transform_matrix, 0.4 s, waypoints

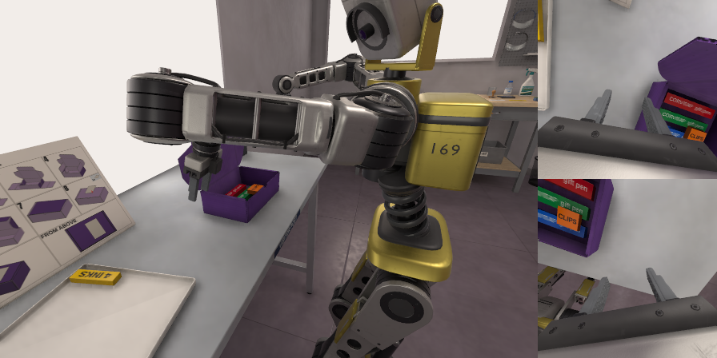R 406 -262 162, 0 0 -100, 59 -81 0, 64. L 484 145 121, 29 5 -95, 16 -99 0, 54. Base. Camera 10 643 438, 42 -82 -40, -90 -44 -3
right matrix: 0.811 0.585 0.000 0.406 0.585 -0.811 0.002 -0.262 0.001 -0.001 -1.000 0.162; gripper: 0.064
left matrix: 0.942 0.161 0.294 0.484 0.154 -0.987 0.046 0.145 0.297 0.002 -0.955 0.121; gripper: 0.054
base: 0.000 0.000 0.000

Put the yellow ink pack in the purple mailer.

right matrix: 0.811 0.585 0.000 0.406 0.585 -0.811 0.001 -0.262 0.001 -0.001 -1.000 0.162
left matrix: 0.938 0.249 0.241 0.534 0.241 -0.968 0.062 0.291 0.249 -0.001 -0.969 0.119; gripper: 0.051
